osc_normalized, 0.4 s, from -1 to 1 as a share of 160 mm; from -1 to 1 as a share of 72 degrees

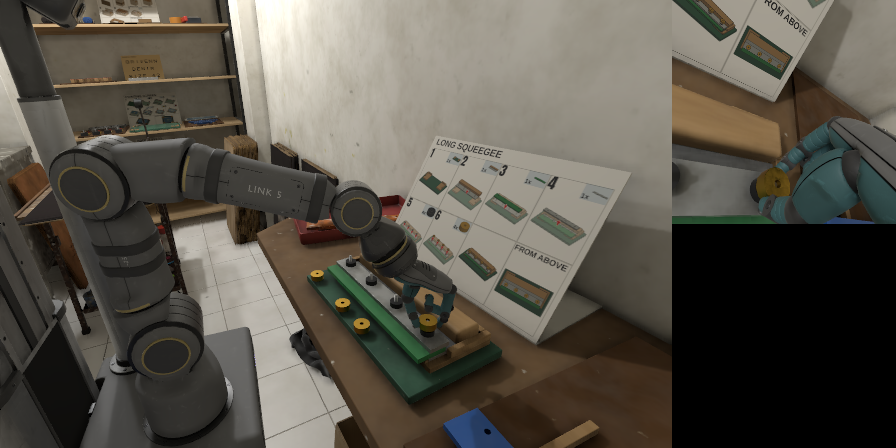R 444 -130 925, 0 1 -100, 91 -41 0, 11, tips 10 23 104, 14 55 105, 5 38 53. Base. Camera 204 -505 1280, 24 88 -40, 96 -29 -5

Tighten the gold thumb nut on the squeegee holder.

[-0.004, -0.001, 0.004, -0.001, -0.003, -0.409, 1.00, 0.012, 0.004, 0.001, -0.003, 0.006, 0.004, 0.000, 0.000, 0.000, 0.000, 0.000, 0.000]
